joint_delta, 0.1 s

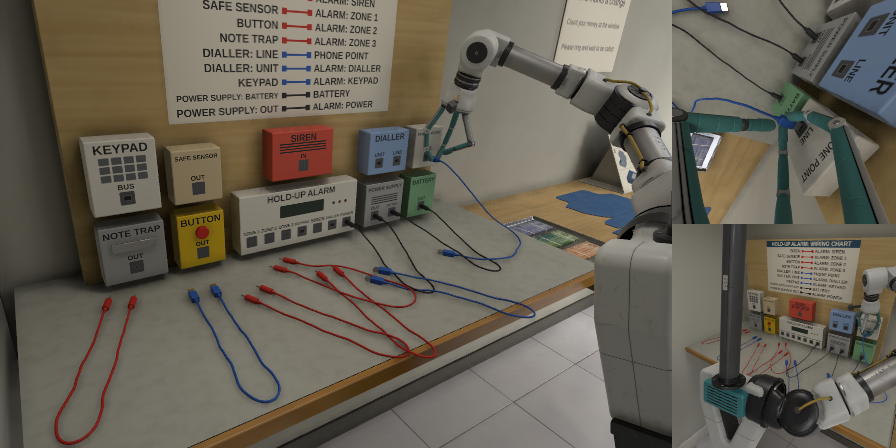R joints 141 50 -105 78 -81 94 -147, 684 -308 197, 30 -4 -95, 95 -13 30, 16, tips 0 -19 167, 12 5 201, -11 4 201. Torso joints 175. Base. Camera -26 717 495, 67 -63 -39, -67 -74 5

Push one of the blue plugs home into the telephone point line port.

R496493500485498498493485t500500500i487497496m513498496
